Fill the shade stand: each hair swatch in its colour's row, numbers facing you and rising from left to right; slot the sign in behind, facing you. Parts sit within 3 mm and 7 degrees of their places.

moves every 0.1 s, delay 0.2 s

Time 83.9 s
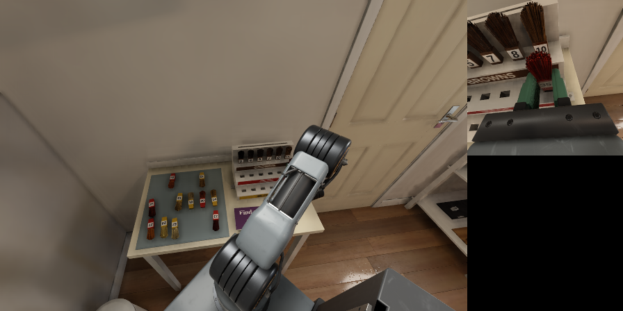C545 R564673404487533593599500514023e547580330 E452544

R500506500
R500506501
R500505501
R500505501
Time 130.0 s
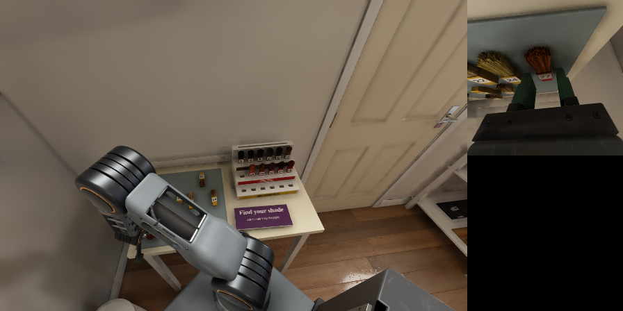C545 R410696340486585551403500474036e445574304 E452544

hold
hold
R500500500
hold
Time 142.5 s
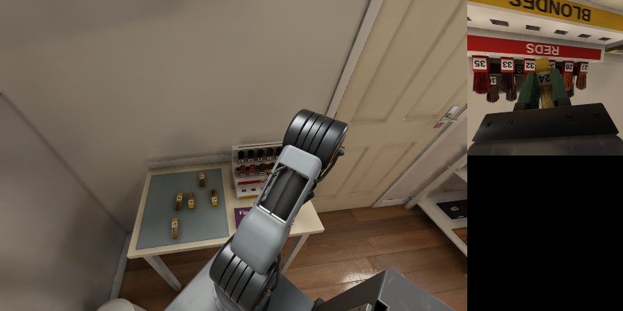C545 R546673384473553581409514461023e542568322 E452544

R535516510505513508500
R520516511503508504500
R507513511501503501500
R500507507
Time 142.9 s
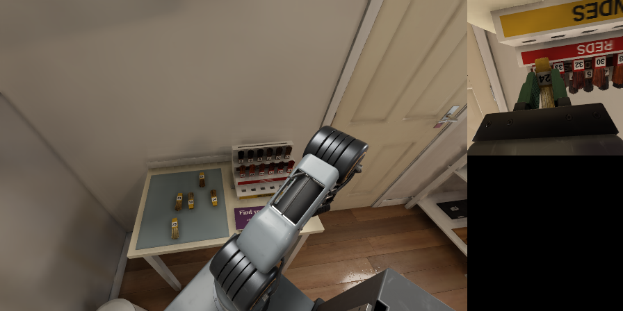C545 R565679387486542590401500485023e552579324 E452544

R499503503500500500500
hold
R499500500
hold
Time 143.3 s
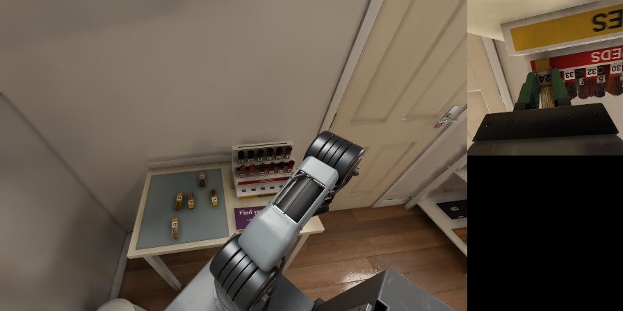C545 R566682389487541590401500486023e552581326 E452544

hold
hold
R499499500
hold
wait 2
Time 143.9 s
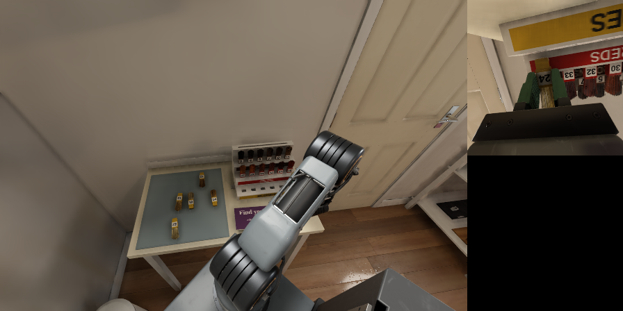C545 R566681389487541590401500486023e552581326 E452544

R500501499
R500503499
R501504500
hold
R500503500
R500504500
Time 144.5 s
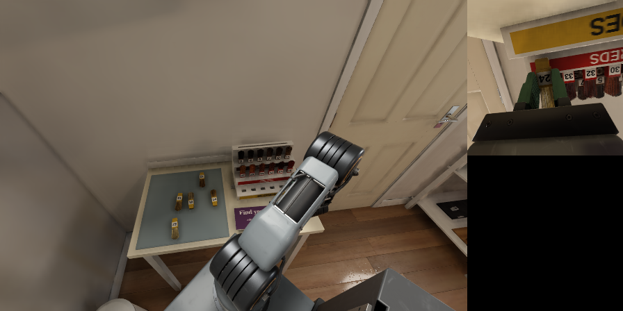C545 R566683389487541590401500486023e553582326 E452544

R500505500
R500506500
R500505500
R499505500
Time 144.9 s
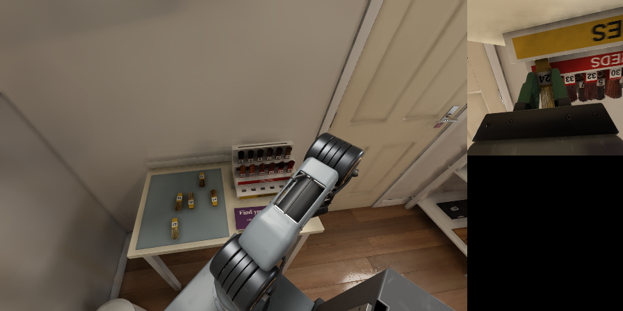C545 R566684389487541590401500486023e554584327 E452544

R499505500
R500505500
R500504500500500501514
R500501500500500500509
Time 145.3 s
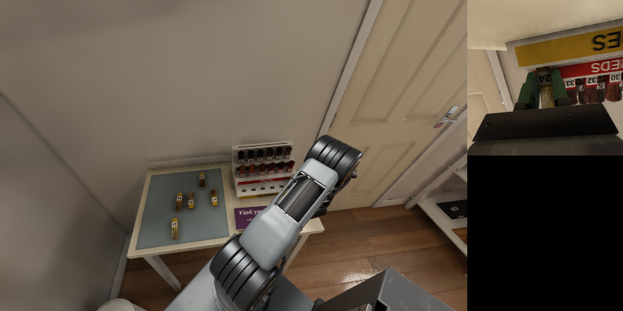C545 R566687389487541590401500486023e554586327 E452544

hold
hold
hold
hold
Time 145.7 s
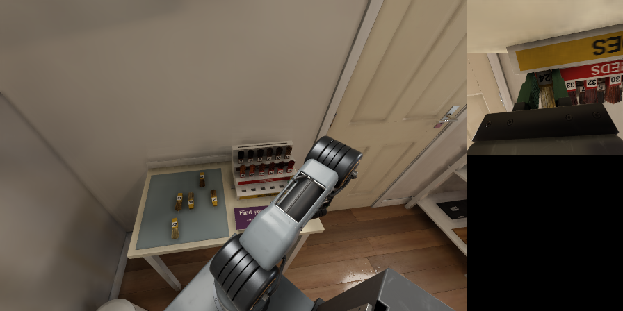C545 R566687389487541590401500486033e554586328 E452544

hold
hold
hold
hold
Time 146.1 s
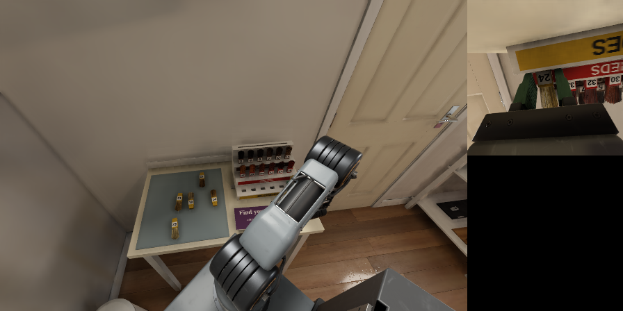C545 R566687389487541590401500486032e554586327 E452544

R501496491
R500491481500499500500
R489486475498494497500
R475485476495488493504
R457490486492480489500
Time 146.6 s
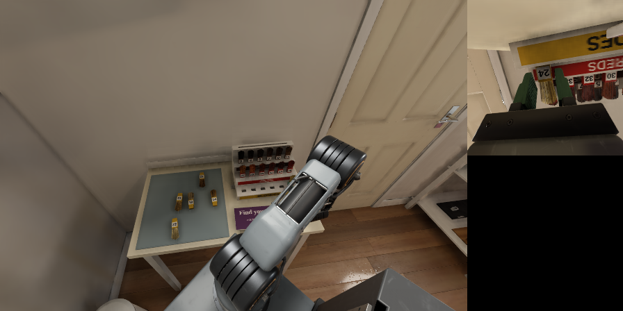C545 R565685384486542590401501484032e554581323 E452544

R443496497491474485500
R438501503491471483500
R437504502492469482500
R438504500493468481500
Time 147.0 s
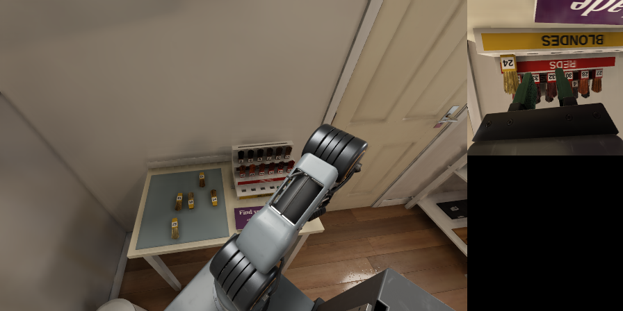C545 R545681379469556577413515453036e543571325 E452544

R440505498494468480500
R442505496496468480500
R444504494498467481500
R447504492499467482500
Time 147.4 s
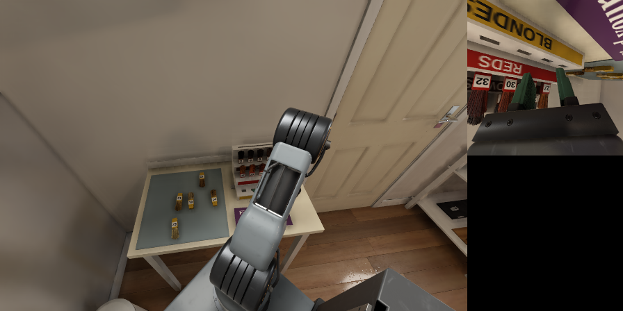C545 R518683378457574552452530417036e526565330 E452544

R449504490500468482500
R451503488502468481500
R452502487503467482500
R453501486504467483500
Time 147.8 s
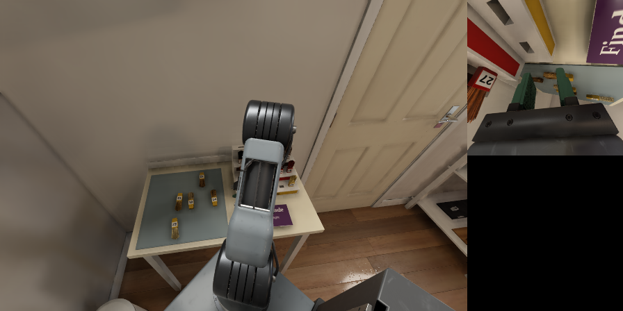C545 R495685374461587530508536407036e508562330 E452544

R454500485505468483500
R455500483507468483500
R456500481508467484500
R456499479508467485500
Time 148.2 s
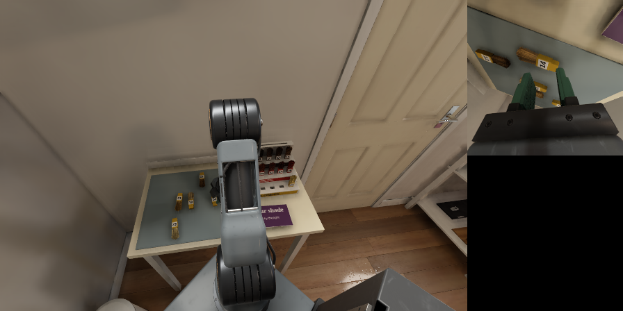C545 R474686368474594521561533428036e491560326 E452544

R455499477509467485500
R452501472511466485500
R451503468512465485500
R456507467512467488500
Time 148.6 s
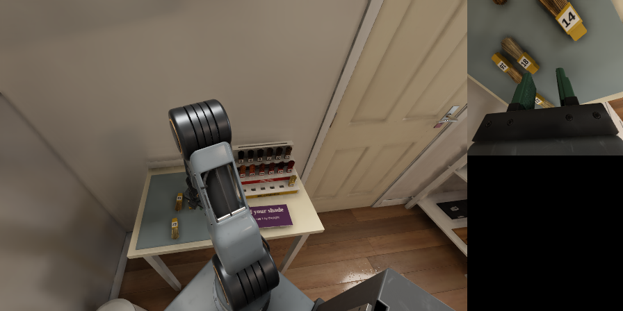C545 R453685358487596524594520473036e475559318 E452544

R464511469510473490500
R479515477506483493500
R491515486503492496500
R498509494
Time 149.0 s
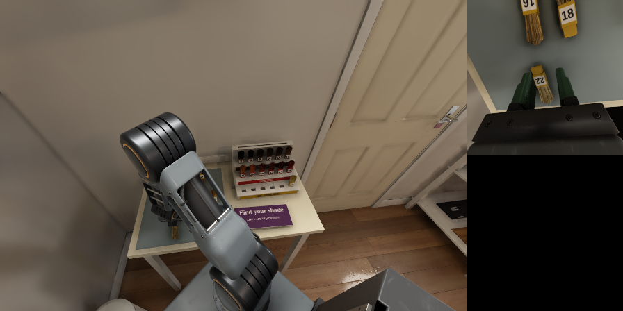C545 R436690344491593535598502519036e460563310 E452544

R500503499
R501501500499500500500
hold
hold
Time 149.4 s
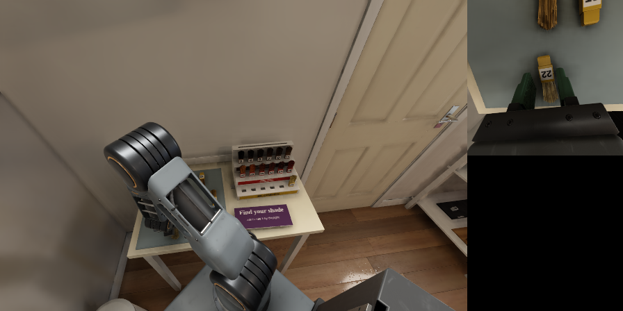C545 R434693341491593537597500523036e458565310 E452544

hold
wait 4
R501506500
R501511500
R500510500
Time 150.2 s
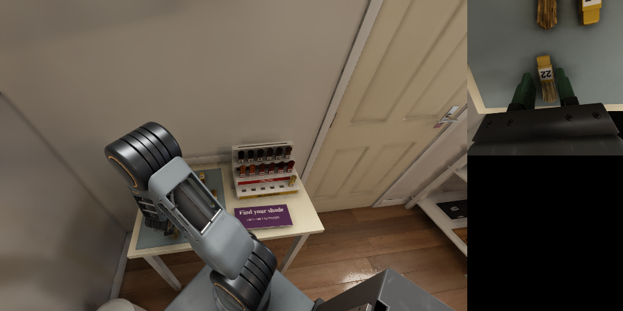C545 R435693341491593536597500523036e457566311 E452544

R500507500500500501478
R500504500
R500502500500500500500
hold
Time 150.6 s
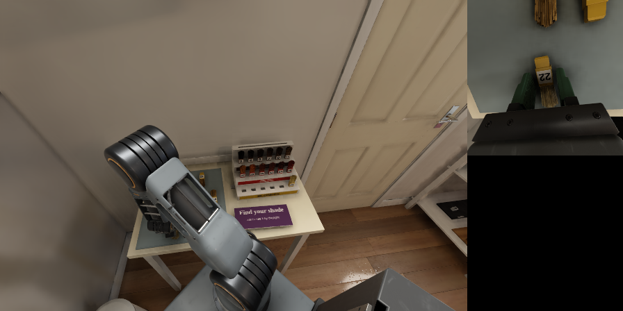C545 R435697341491593536597501523036e455569313 E452544

hold
hold
hold
hold
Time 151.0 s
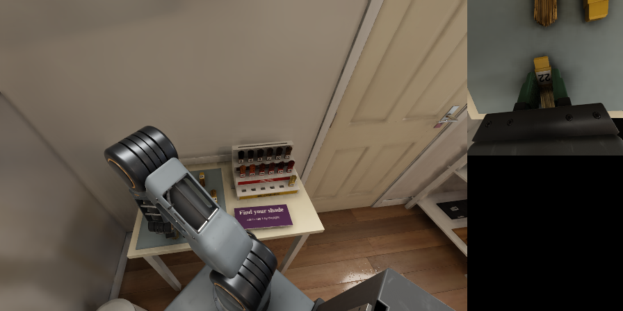C545 R435698341491593536597500523023e455569313 E452544

hold
R500489501
R500477505499502502500
R507469518496511507500
R515466532493521512500
R525471540490529516500
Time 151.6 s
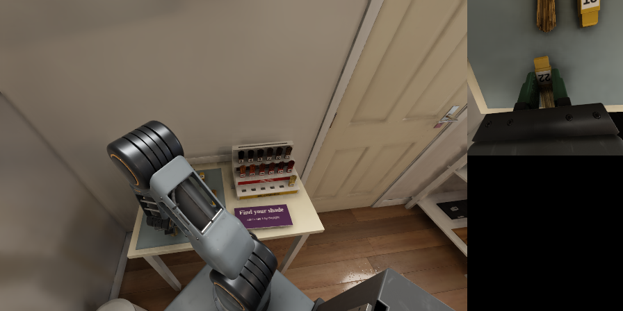C545 R436689345489593534599506516023e463562312 E452544

R533479540489533518500
R536485536490533519500
R536488531491531518500
R537490527492530518500
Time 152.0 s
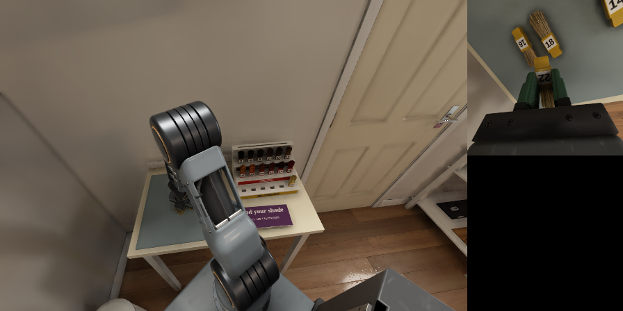C545 R450679362478594527589531467023e481556317 E452544

R540491526493530518500
R542492524493531519500
R544492522494531519500
R545492519495531520500
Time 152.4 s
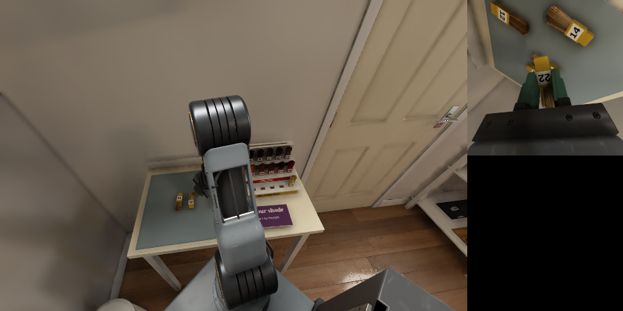C545 R467675374464589529552545428023e494555321 E452544

R547492518496530520500
R549493516497530520500
R550494513497530521500
R552494510499530522500
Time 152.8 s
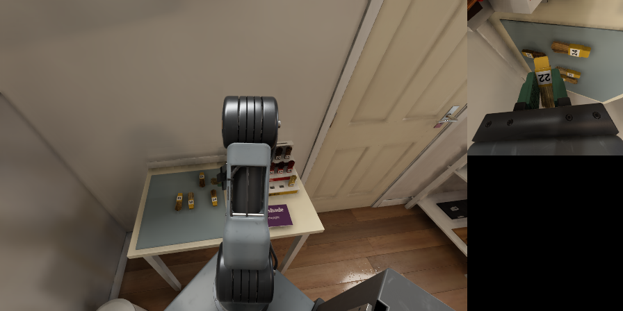C545 R488671382454578543498547412023e508556323 E452544

R554494508500530522500
R555496505501530522500
R557497503503530521500
R559499501504530521500
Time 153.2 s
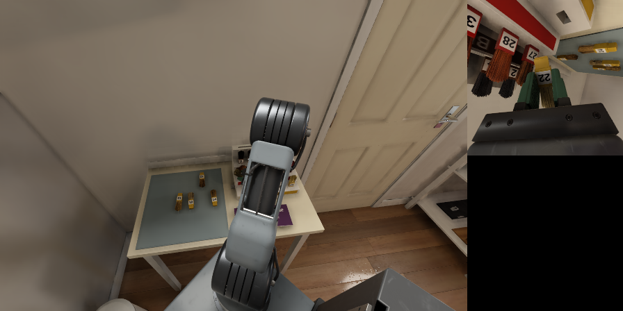C545 R513669385454562564444536425023e522560324 E452544

R560502498505529521500
R559508496506528520500
R556514496507527519500
R545520501506522515500
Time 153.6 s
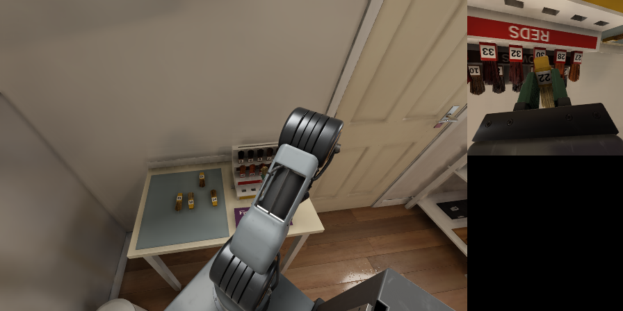C545 R539670385470544585409515460023e539567323 E452544

R531524506504516510500
R516522509502509505500
R505517510501503502500
R500510506
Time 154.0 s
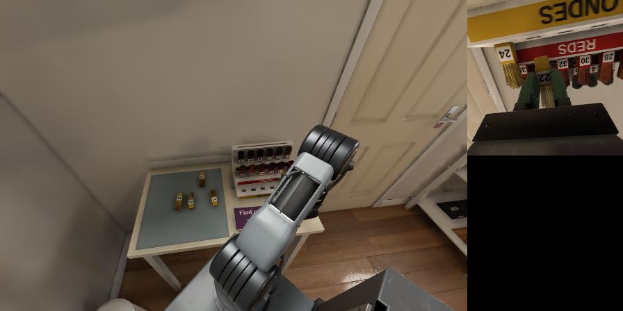C545 R555679386486533593401500485023e549579327 E452544

hold
hold
hold
R499500501
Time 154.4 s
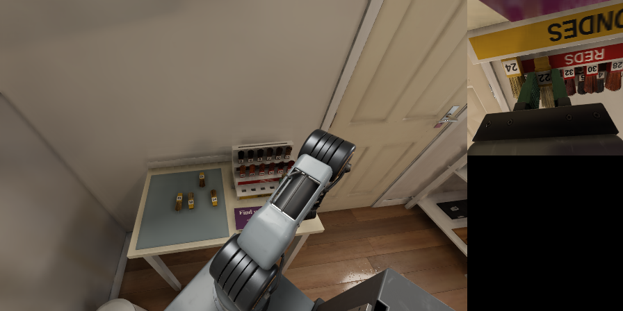C545 R555681388487533593401500486023e550582329 E452544

R499500501
R499500501
R499500501
hold
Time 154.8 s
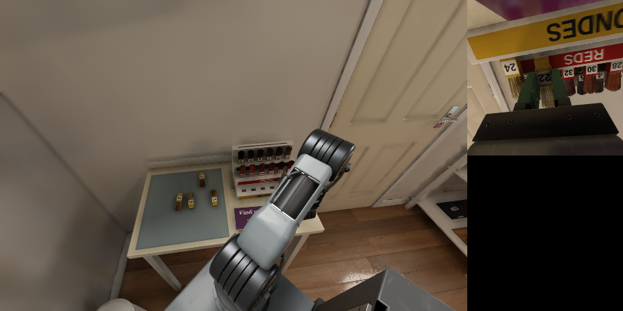C545 R554681388486533593401500486023e550582329 E452544

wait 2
R500501500
R500503500499500500500
R500504500
R500503500
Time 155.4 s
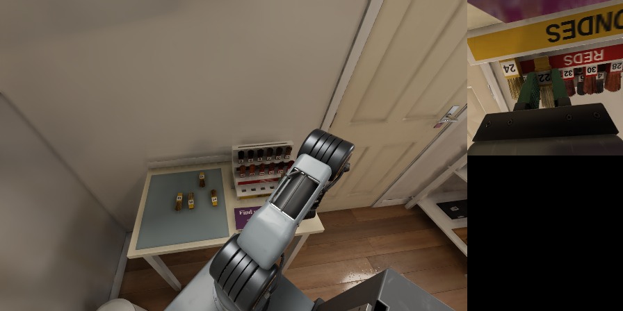C545 R554682388486534593401500485023e550582330 E452544

R500504501
R500505500
R500505500
R500506500
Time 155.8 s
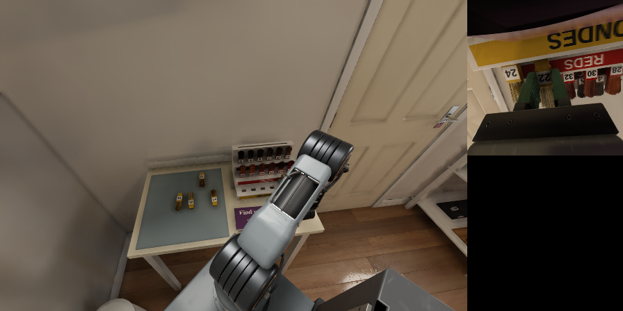C545 R554684389486534593401500485023e550584330 E452544

R499507501
R499505501
R499504501
R499505501500500500515
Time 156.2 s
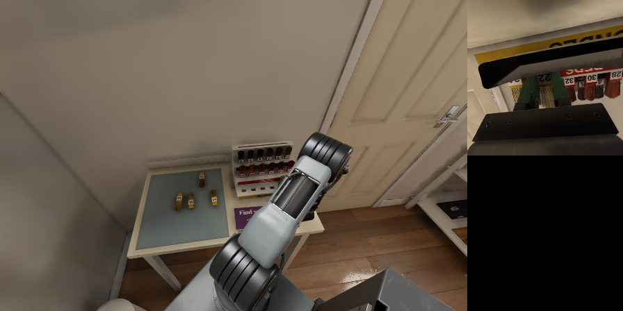C545 R554686389487534593401500486023e551586331 E452544

R499503501500500500509
hold
hold
hold
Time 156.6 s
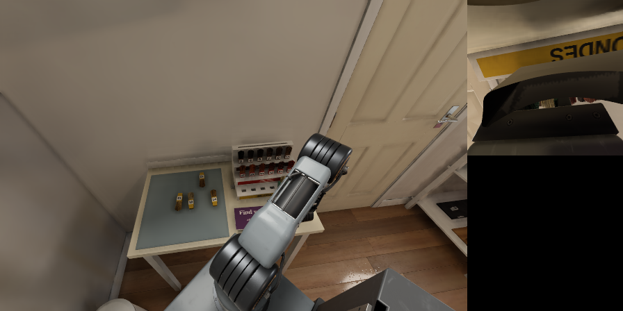C545 R554687389486534593401500486030e551587332 E452544

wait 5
R501500499
hold
R501500499
hold
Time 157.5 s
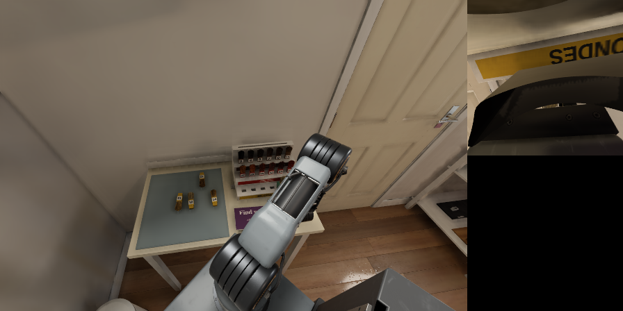C545 R554687388487534593401500486032e551587331 E452544

hold
R501496491
R501490481501499500500
R494477479502494499500
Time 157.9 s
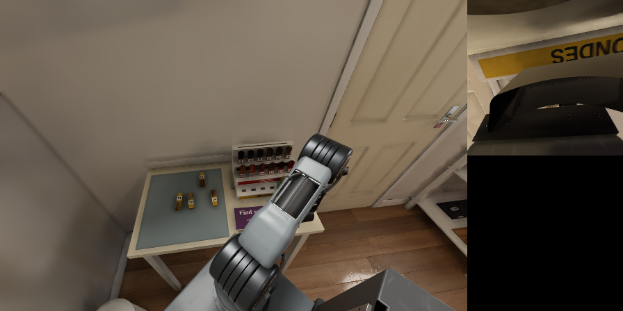C545 R555687387487534593401500486032e552586330 E452544

R483465483504488497504
R467460495506479495500
R454461507508470494500
R445467511508465493500
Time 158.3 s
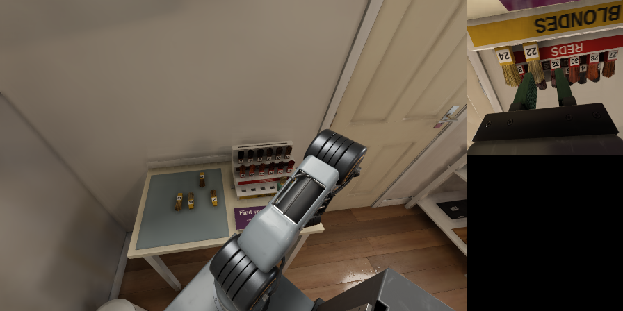C545 R547673380471530591405506468032e550576323 E452544

R441473510508463493500
R440478507507462493500
R441483503506462493500
R443488498506461493500
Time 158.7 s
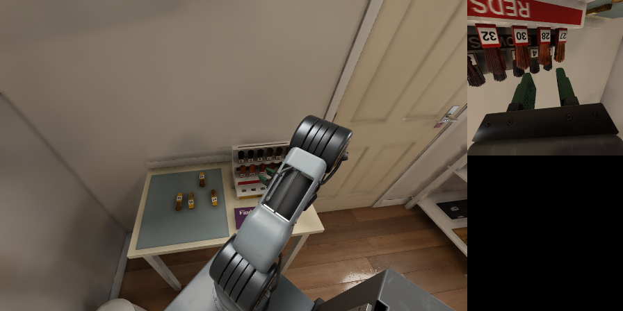C545 R522661384430526567437521425036e539569326 E452544

R446492495505461492500
R449496493504462492500
R452500490504462492500
R456504488503462491500
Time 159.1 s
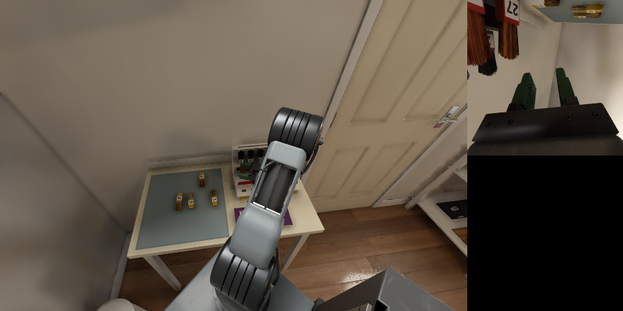C545 R498657382408533520491532406036e527568332 E452544

R459507488503462491500
R462509488503463491500
R465512489503463489500
R467515490503464488500
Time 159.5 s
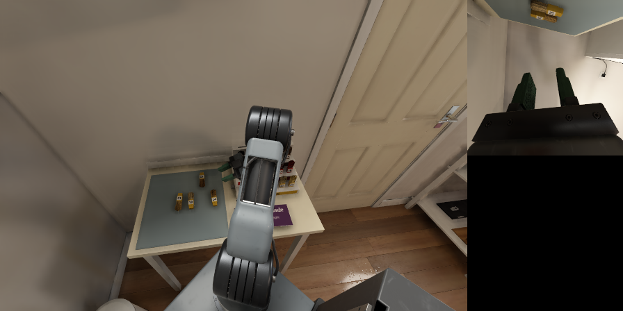C545 R480660376417546469548533419036e513571339 E452544

R468518491503464488500
R468522493503464488500
R468526494503464488500
R467531495504465487500
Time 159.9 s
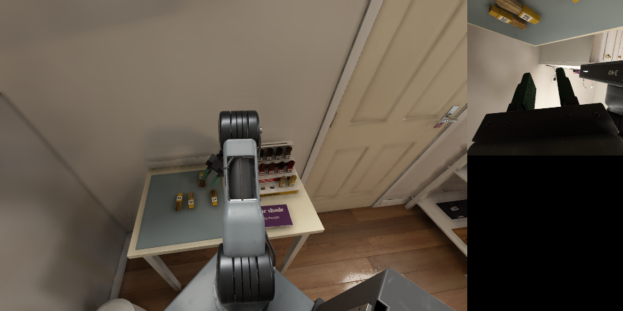C545 R465668373455561435589523460036e495579345 E452544

R467534495504467487500
R472535495504473489500
R478533496503480492500
R487526498502488495500
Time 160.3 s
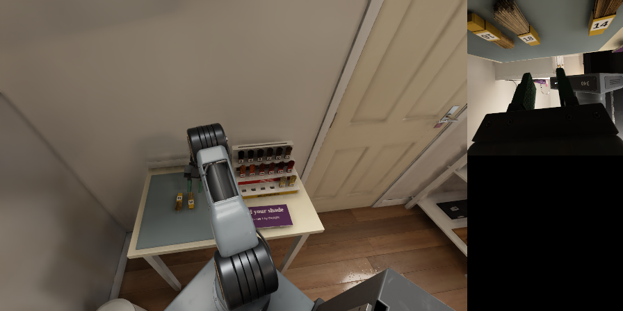C545 R452683370503569428599505509036e475593348 E452544

R494519499501494498500
R498510499
hold
hold
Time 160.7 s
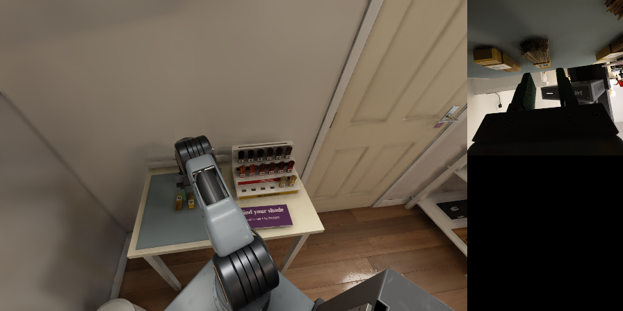C545 R448691370516570430598500522036e469601348 E452544

hold
R500506500
R500511500
R500510500
R500507500500500500478
